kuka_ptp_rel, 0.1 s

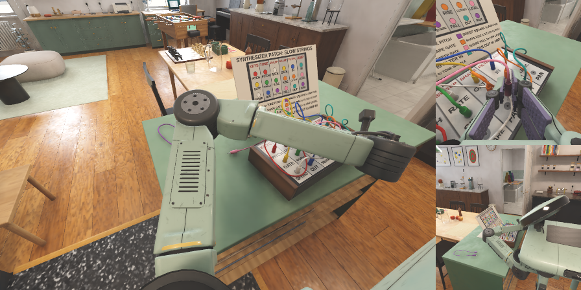R joints 18 105 86 120 137 89 -94, 449 -563 113, 60 -64 -48, -73 -69 0, 10. Torso joints 585. Base. Head -26 43. Camera 231 -36 470, 66 -32 -68, -44 -90 0

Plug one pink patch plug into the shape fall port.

PTP_REL {A1 -0.03, A2 -0.12, A3 0.16, A4 0.38, A5 0.19, A6 0.19, A7 -0.30}
GRIP(0.0)
